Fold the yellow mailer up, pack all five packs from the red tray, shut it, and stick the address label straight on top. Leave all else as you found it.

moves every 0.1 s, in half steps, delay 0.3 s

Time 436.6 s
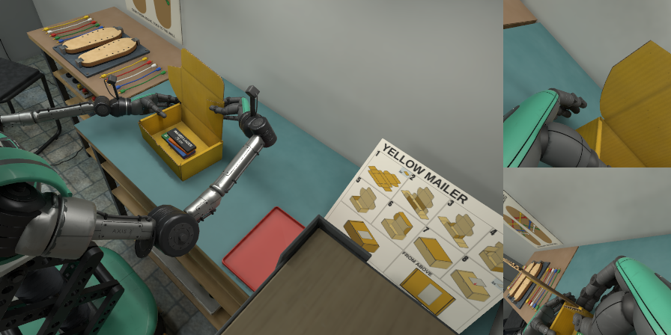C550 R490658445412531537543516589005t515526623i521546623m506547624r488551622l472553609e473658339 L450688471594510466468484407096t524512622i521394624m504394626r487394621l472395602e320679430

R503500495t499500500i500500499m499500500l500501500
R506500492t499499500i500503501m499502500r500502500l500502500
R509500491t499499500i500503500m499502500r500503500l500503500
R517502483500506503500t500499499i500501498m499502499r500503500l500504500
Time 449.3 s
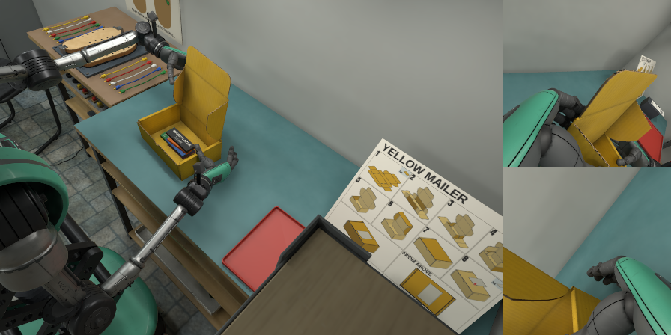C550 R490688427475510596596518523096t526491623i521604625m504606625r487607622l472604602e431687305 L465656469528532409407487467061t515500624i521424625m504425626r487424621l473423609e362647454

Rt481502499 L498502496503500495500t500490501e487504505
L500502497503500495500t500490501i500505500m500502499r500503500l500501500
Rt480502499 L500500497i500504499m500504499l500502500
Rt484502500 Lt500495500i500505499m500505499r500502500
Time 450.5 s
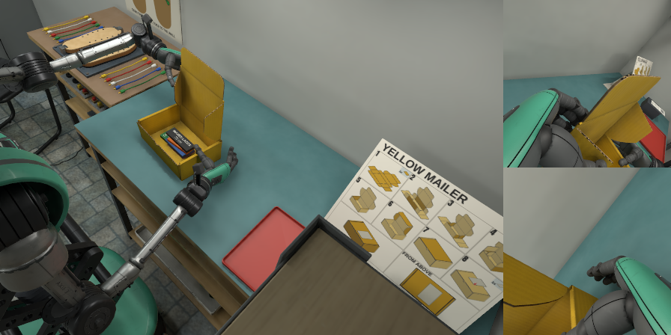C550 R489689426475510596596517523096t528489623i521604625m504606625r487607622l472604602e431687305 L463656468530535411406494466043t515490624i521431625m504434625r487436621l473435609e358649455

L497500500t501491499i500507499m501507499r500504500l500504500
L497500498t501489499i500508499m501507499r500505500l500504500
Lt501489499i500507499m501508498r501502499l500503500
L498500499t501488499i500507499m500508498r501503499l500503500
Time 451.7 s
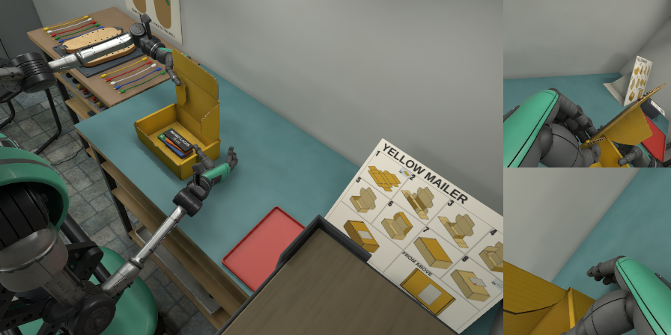C550 R489689427475510596596517523096t528488622i521604625m504606625r487607622l472604602e431687305 L463656467530535411406494466007t515471623i520448624m504449625r488446621l473449609e357650455

Lt501480494i499511496r500501500
Lt502479493i499512495m502511495
Lt502478493r500501500
Lt502477492i499513494m503511494r500501499
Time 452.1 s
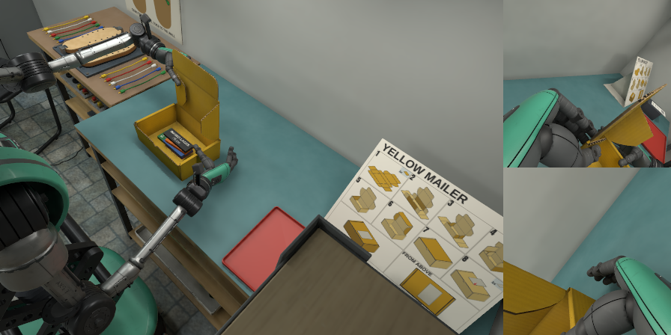C550 R489689427475510596596517523096t528488622i521604625m504606625r487607622l472604602e431687305 L463655468531535411406495466006t515472624i521450625m503451626r488446621l473451609e357650455

Lt502476492m503512494r500502499
Lt502475491i499514494m503512493
Lt500474490i497514493m502512493
Rt485504500 Lt499472489
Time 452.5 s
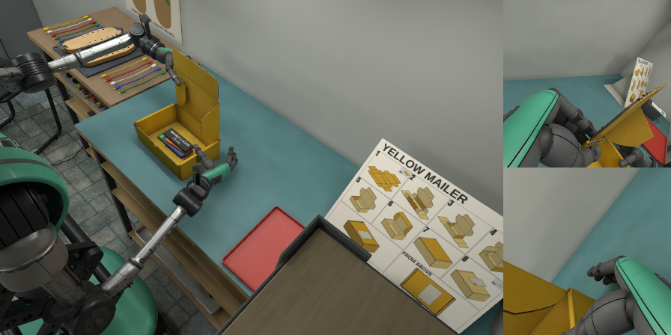C550 R489689427475510596596517523096t528488622i521604625m504606625r487607622l472604602e431687305 L463655468531535412406495465006t515472624i520450625m502451626r488448621l473451609e356650455

hold
Lt503471489i502516493m502514492
hold
R500508500t486504502i500498501m500498500r500498500l500498501 L498504499
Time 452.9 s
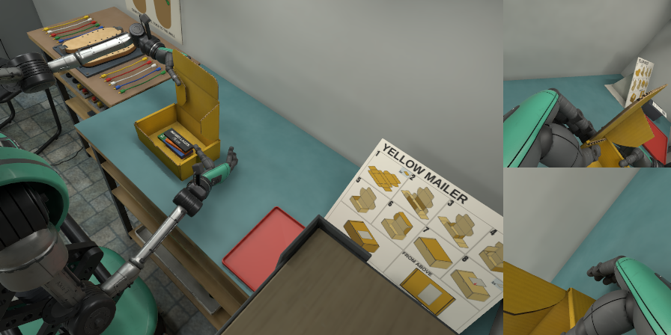C550 R489689426475510596596517523096t528488622i521604625m504606625r487607622l472604602e431687305 L463655467531535412406495465005t514471623i518451625m504451626r488449620l473451609e356650455

R501476498501494496500t487505503i500495501m500495500r500495500l501497502 L487504494503498500500
R505440493499490494500t487505502r500495500 L478504487506494495500
R505432469495488487500i500497500m500495500r500495500 L474504484509496491500
R499444443489486477500t499502501i500501500m500499500l500497501 L480506483511498491500
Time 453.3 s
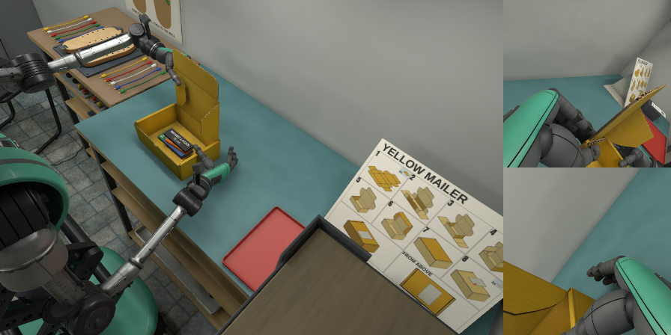C550 R489688426475510596596517523096t526488623i521603625m504605625r488605622l472603603e430687305 L463655467532535412407496465005t514471623i519450625m503451626r488449620l473451609e356650455

R496458426485484472500t500510502i500496501m500498500 L484508484513500489500
R497460424485484470500t500502500i500499500l500499500 L486510485513502489500
R498462427482486470500t500505501i500497500m500498500l500500501 L486510485513502489500
R498462430482486470500t500496499i500502499m500499500 L486512485513500489500t502473489
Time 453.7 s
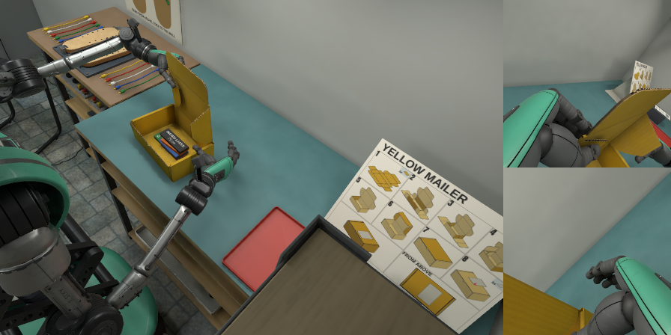C550 R489676418468520593595508531091t515494625i521600626m504600625r488600622l472599605e437683297 L458655464538539416408505461004t515470623i519451625m503451626r488449620l473451609e347655454

R496460443482484470500t500502500i500499500m500498500 L484514484514500488500
R496458460484484471500t500497499i500502500m500500499l500503499 L484518481518500486500
R494458488484486471500i500501500m500501500l500501500 L482524480520500482500
R491458516482486470500m500501500l500499500 L482530480521502481500
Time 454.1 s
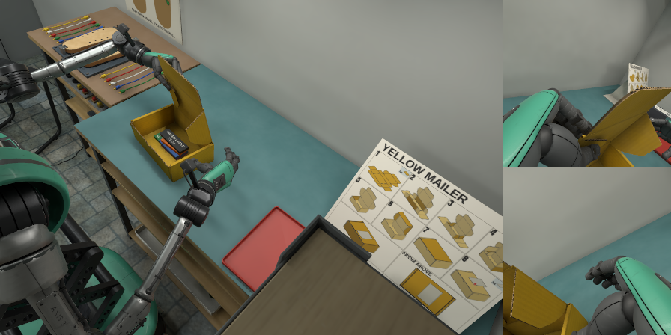C550 R489669402465540585591492541086t515497625i521597626m504598625r488600622l472599605e446670278 L455656462542542420409518462004t515470623i519451625m503451626r488449620l473451609e342659453

R494456530481486472500 L485536480521502481500t500473490m503514492
R497456532483486473500 L487538481524500480500
R496456529484486471500 L485540480524500480500t503471488i500516492m502510494
R496454527482486470500 L485540480524500480500
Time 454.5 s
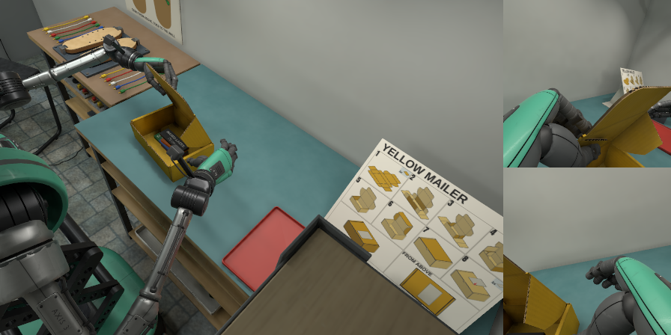C550 R487660401468558575583479552088t515496625i521598626m504599625r488600622l472599605e454659273 L451658458548547426413536466004t516470623i519451625m503452626r488449620l473451609e336664449

R494456525482486470500 L488536479522500479500
R491458526484486471500 L487528481522500479500e482524470
R490458525483488473500 L485526480522500479500
R494458523484488474500 L482526480522500479500
